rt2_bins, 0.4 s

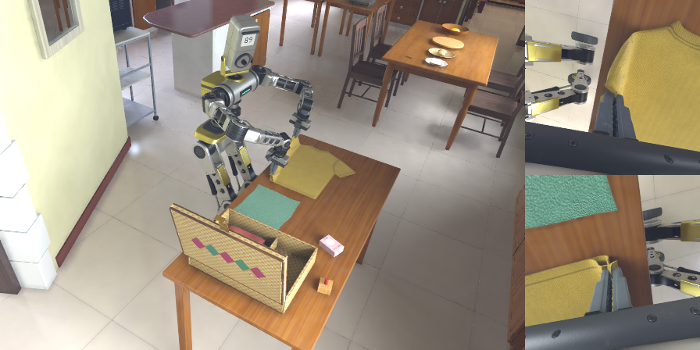R 389 -155 51, -18 0 -98, -98 0 18, 4. L 367 145 113, -19 -1 -98, 98 0 -19, 3. Base. Camera 1081 -1698 1287, -35 72 -60, 87 49 8

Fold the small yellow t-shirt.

0 140 127 128 128 141 128 250 170 128 128 128 141 128 251 128 128 128
